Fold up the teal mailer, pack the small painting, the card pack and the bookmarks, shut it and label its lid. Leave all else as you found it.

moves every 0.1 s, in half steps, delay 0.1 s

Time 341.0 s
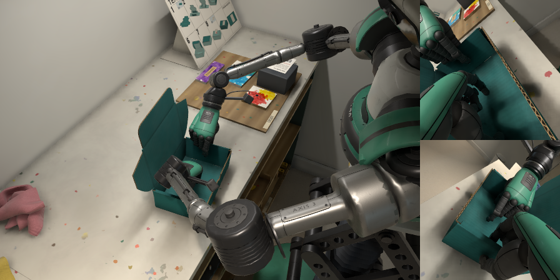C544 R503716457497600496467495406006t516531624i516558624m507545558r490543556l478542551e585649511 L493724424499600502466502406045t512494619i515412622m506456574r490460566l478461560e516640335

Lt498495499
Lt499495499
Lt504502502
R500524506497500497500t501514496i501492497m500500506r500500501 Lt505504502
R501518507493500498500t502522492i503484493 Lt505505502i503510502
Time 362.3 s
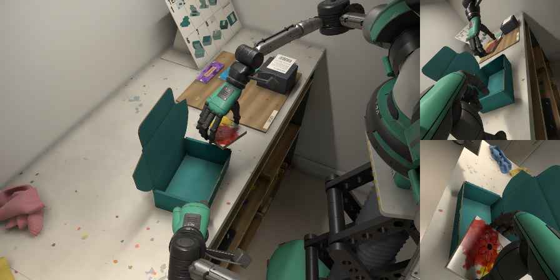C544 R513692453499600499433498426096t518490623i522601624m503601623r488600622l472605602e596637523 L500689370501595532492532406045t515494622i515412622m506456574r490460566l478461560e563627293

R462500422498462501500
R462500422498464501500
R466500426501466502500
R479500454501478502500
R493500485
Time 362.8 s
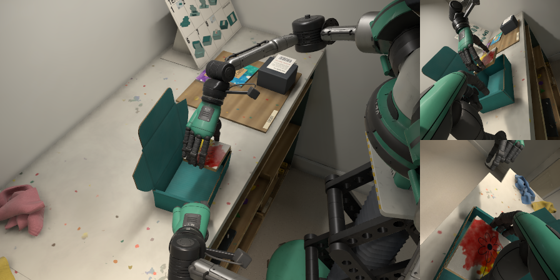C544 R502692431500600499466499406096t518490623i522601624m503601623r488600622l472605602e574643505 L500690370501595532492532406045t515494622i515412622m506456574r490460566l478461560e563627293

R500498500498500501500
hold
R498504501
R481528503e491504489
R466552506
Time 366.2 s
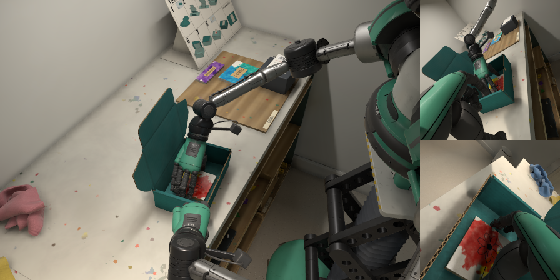C544 R495723431499600499466498406096t515484622i521605624m504610623r488610620l472608600e572654494 L500689370501595532492532406045t515494622i515412622m506456574r490460566l478461560e563627293

Rl499501499
hold
R500488500
R498466501e496482514
R500442500500498500500e495472522
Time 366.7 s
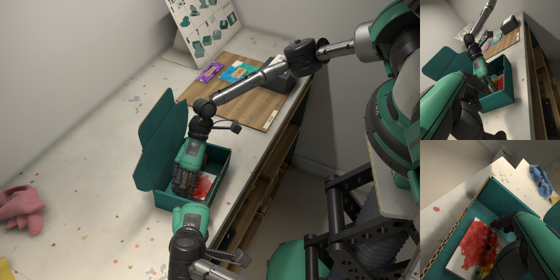C544 R495719432499600499466498406096t515484622i521605624m504610623r488610620l472605601e572652495 L500690370501595532492532406045t515494622i515412622m506456574r490460566l478461560e563627293

R503424500
R510414497
R520410493
R534420503500506500500
R546432523499514498500
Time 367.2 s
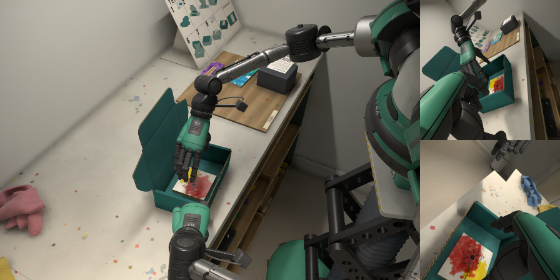C544 R499697431498600499465498406096t515484621i521605624m504610623r488610620l472605601e574644504 L500690370501595532492533406045t515494622i515412622m506456574r490460566l478461560e563627293

R547452555499522498500
R535478584499530498500e563472567
R525494600500536497500
R523498604500536497500
R523500604500536500500
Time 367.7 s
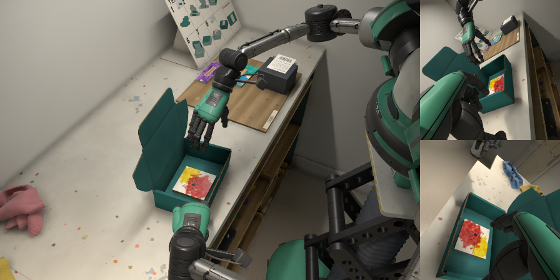C544 R508691450499600499443498418096t515484621i521605624m504610623r488610620l472605601e587638518 L500689370501595532492532406045t515494622i515412622m506456574r490460566l478461560e563627293

R523498604500538500500
R523496604502538499500
R523496604502536499500
R523498607500536500500
R523500607500538500500
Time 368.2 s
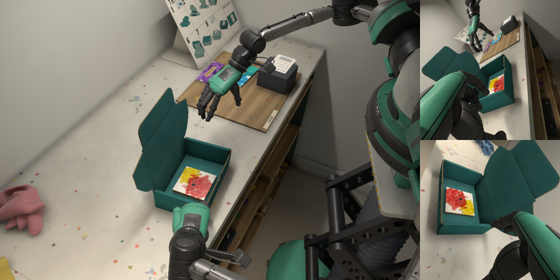C544 R515690479498600499418498443096t515484621i521605624m504610623r488610620l472605601e608630529 L500689370501595532492532406045t515494622i515412622m506456574r490460566l478461560e563627293

R522500605500538500500
R522500602500536500500
R522498602502536499500
R523498604500536497500
R524498605500538500500
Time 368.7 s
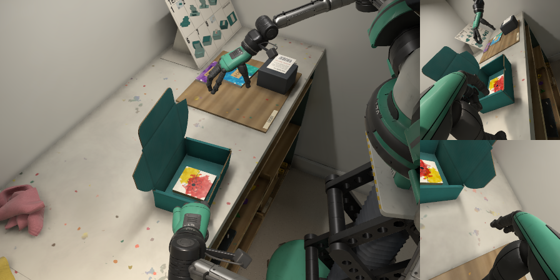C544 R521690507498600500403498475096t515484621i521605624m504610623r488610620l472605601e624620533 L500689370501595532492532406045t515494622i515412622m506456574r490460566l478461560e563627293

R524498605500538500500
R523498604500536500500
R522498605502536499500
R522498605502538499500
R522498605500538500500
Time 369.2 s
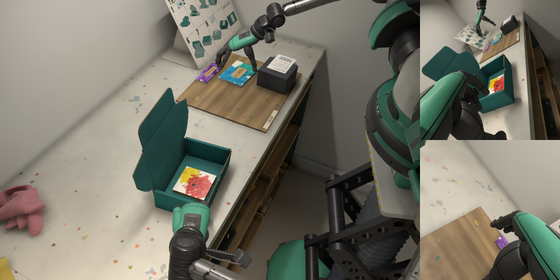C544 R529690539499600500401498514096t515484621i521605624m504610623r488610620l472605601e633611532 L500689370501595532492532406045t515494622i515412622m506456574r490460566l478461560e563627293

R522498605500538500500
R522498605502538499500e504504502
R522496605503536500500
R523496604503536500500
R521498580502528499500
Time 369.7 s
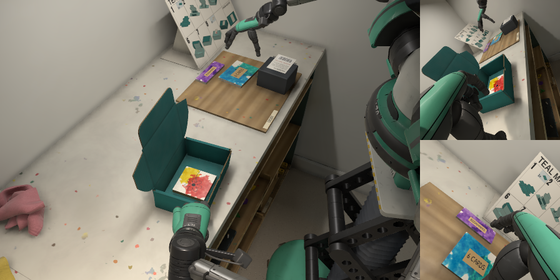C544 R536689568499600501412498548096t515484621i521605624m504610623r488610620l472605601e634611532 L500689370501595532492532406045t515494622i515412622m506456574r490460566l478461560e563627293

R510500536500514500500
R501500507
hold
hold
hold
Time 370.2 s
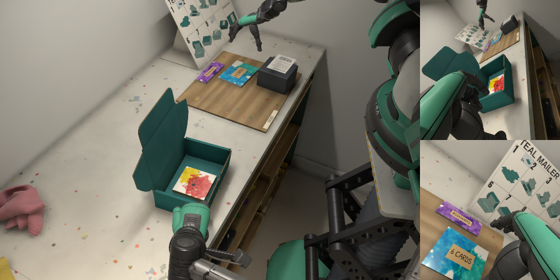C544 R537689573499600501415499553096t515484621i521605624m504610623r488610620l472605601e633612532 L500689370501595532492532406045t515494622i515412622m506456574r490460566l478461560e563627293

R496534501t500499499i501505497m500501499r500502499l500502499
R490570503t500495497i501511494m500504497r500505497l500504497
R490586503
R491582505i500509495m500503499l500504497
R493574504
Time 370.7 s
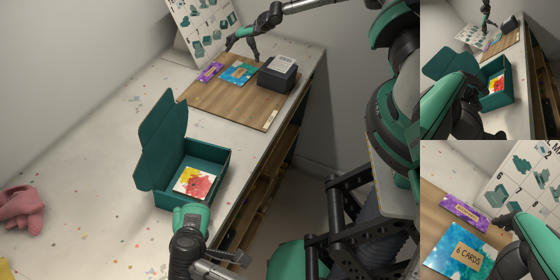C544 R535706574499600501415499553096t515480619i521612622m504614621r488615617l473607600e626619533 L500690370501595532492532406045t515494622i515412622m506456574r490460566l478461560e563627293

R496564501
R500552500l499504497
R500542500
R500534500
R500526500
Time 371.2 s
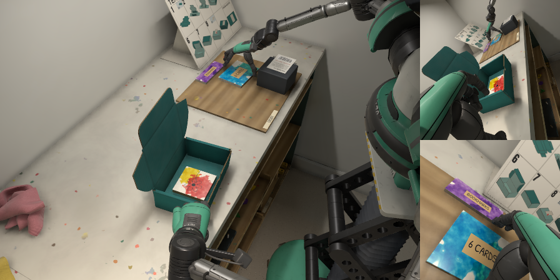C544 R534720574499600501415499553096t515480619i521612621m504614621r488615617l472610598e621627532 L500689370501595532492532406045t515494622i515412622m506456574r490460566l478461560e563627293

hold
hold
hold
R500500500
Rt499500500i500497501m500498501r499498501l499497502
Rt500508503i501498501m500495501r499495502l499496503
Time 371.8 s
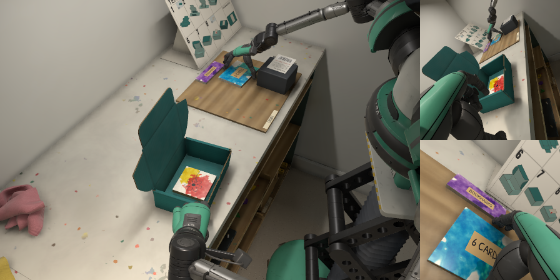C544 R534721574499600501415499553096t515480619i521611622m504614621r487614618l472609599e620628532 L500689370501595532492532406045t515494622i515412622m506456574r490460566l478461560e563627293

Rt501508504i501500500l500496503
Rt501504502i501502499m500495501r500495502
Rt501501501m500495501r500495501
Rt500501500m500495501r500495501
Rt500503501i500502499m500495501r500495501
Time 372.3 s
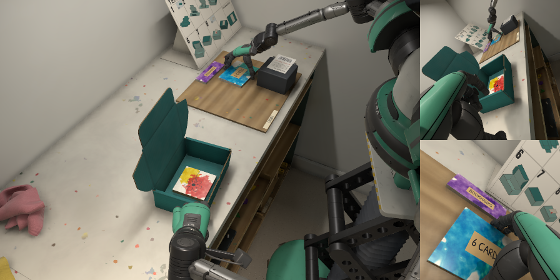C544 R534721574499600501415498553096t516487622i522607624m504605623r487605620l472605602e620628532 L500689370501595532492532406045t515494622i515412622m506456574r490460566l478461560e563627293

Rt501505501m500495500r501495501
Rt501507502m499495501
Rt501510502i501502499r501495501
Rt501511502
Rt501512502
hold
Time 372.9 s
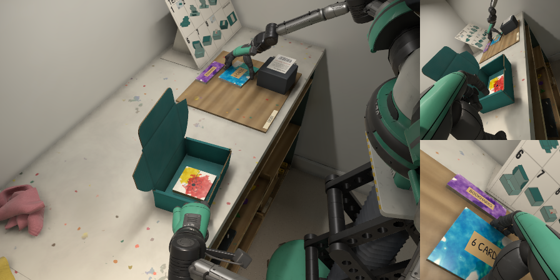C544 R534721574499600501415498553096t518489623i522606624m503604623r487603621l472605602e621628532 L500689370501595532492532406045t515494622i515412622m506456574r490460566l478461560e563627293

R500498500t499511502m500495500r500495501
R500484500
R502466499
R506442498
R509422495
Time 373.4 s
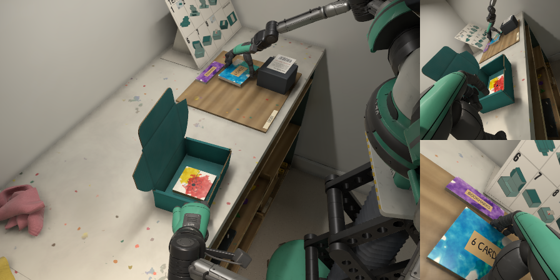C544 R535717574499600501415499553096t518489623i522606624m503604623r487603621l472605602e624623532 L500690370501595532492532406045t515494622i515412622m506456574r490460566l478461560e563627293

R509412495
R509412492
R509412492
R508418493
R505448496
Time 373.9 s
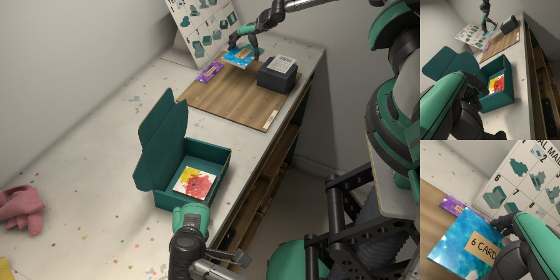C544 R537693572499600501415498553096t518489622i522606624m503604623r487603621l472605602e633611532 L500689370501595532492532406045t515494622i515412622m506456574r490460566l478461560e563627293

R503482497
R500498500500500500500
hold
hold
R489498457500498500500
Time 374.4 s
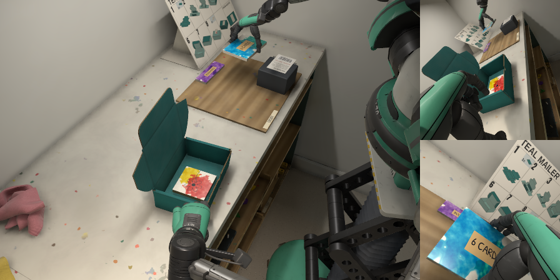C544 R537689572499600501415498553096t518489622i522606624m503604623r487603621l472605602e634611532 L500690370501595532492532406045t515494622i515412622m506456574r490460566l478461560e563627293

R480500415500496500500
R477500399500496500500i500499500r501497501
R477502399500496500500r501496501
R477504399500496500500
R478502400499496498500r501495501
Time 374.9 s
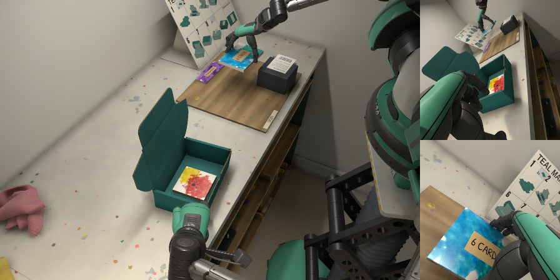C544 R532690552499600502414498551096t518489622i522605624m503604623r487603621l472605602e634610532 L500689370501595532492532406045t515494622i515412622m506456574r490460566l478461560e563627293

R477500399499494498500
R477502399500494500500r500499500
R475502400500496500500r499502500
R475502400500496500500
R475504400498494501500
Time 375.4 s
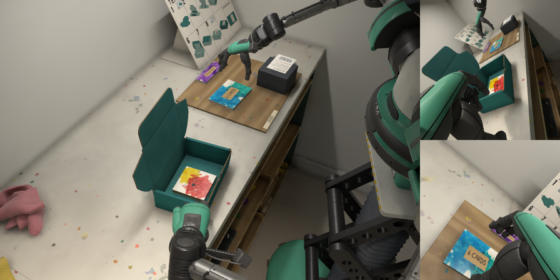C544 R525690525499600502412498547085t517500625i522601626m503600623r488599622l472605602e627617533 L500689370501595532492532406045t515494622i515412622m506456574r490460566l478461560e563627293

R475504400e451536495
R475502400499496498500
R475500400500494500500
R478504400500494500500
R477502399500496500500
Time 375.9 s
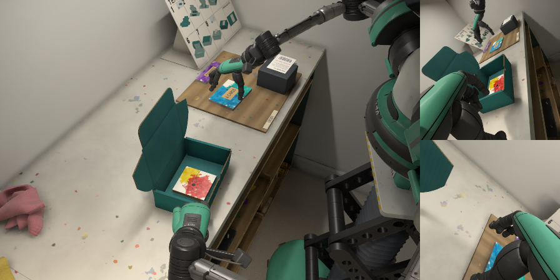C544 R517691495498600501409498542085t517501625i522601626m503600623r487600622l472605602e610630530 L500689370501595532492532406045t515494622i515412622m506456574r490460566l478461560e563627293

R477502399500496500500
R475504400500494500500e429538463
R475504400e428534456
R477502399500496500500e430534449
R478502400500494500500e432532445
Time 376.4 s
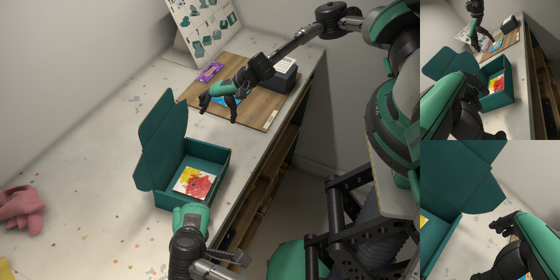C544 R510692467498600501408498539085t517501625i522601626m503600623r487600622l472605602e590641519 L500689370501595532492532406045t515494622i515412622m506456574r490460566l478461560e563627293

R478502400500494500500e435530440
R475502400500496500500e437526433
R475502400500496500500e442520429
R478502400500496500500e445518426
R479502408498496501500e452514428
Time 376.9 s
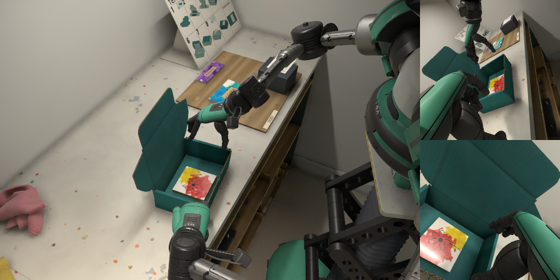C544 R504693443499600501406499535085t517501625i522601626m503600623r487600622l472605602e576647505 L500689370501595532492532406045t515494622i515412622m506456574r490460566l478461560e563627293

R486500444498496501500
R494498481
hold
hold
R501500502
